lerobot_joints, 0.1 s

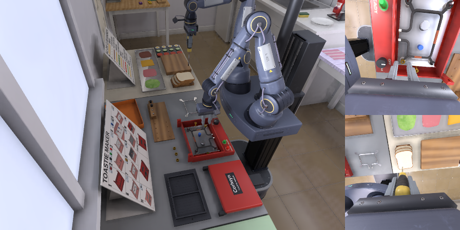R joints -31 -10 -36 105 -26 82 -1, 320 -354 1110, 0 0 -100, 0 -100 0, 29. L joints -67 49 -54 126 36 33 80, 331 86 879, 0 0 -100, 100 0 0, 24. Torso joints 524. Base. Camera 662 840 1691, -14 -71 -69, -98 20 -1
{"right_j1.pos": -30.7, "right_j2.pos": -10.1, "right_j3.pos": -36.1, "right_j4.pos": 105.2, "right_j5.pos": -26.2, "right_j6.pos": 81.8, "right_j7.pos": -1.4, "right_grip.pos": 27, "left_j1.pos": -66.9, "left_j2.pos": 49.3, "left_j3.pos": -53.6, "left_j4.pos": 126.4, "left_j5.pos": 36.5, "left_j6.pos": 33.3, "left_j7.pos": 79.6, "left_grip.pos": 22, "t1.pos": 524.4, "forward.pos": 0.0, "left.pos": 0.0, "turn_left.pos": 0.0}

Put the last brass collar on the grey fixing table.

{"right_j1.pos": -30.7, "right_j2.pos": -10.1, "right_j3.pos": -36.1, "right_j4.pos": 105.2, "right_j5.pos": -26.2, "right_j6.pos": 81.8, "right_j7.pos": -1.4, "right_grip.pos": 0, "left_j1.pos": -65.6, "left_j2.pos": 49.8, "left_j3.pos": -52.5, "left_j4.pos": 126.4, "left_j5.pos": 37.1, "left_j6.pos": 32.2, "left_j7.pos": 78.8, "left_grip.pos": 22, "t1.pos": 524.5, "forward.pos": -0.1, "left.pos": -0.1, "turn_left.pos": 0.0}
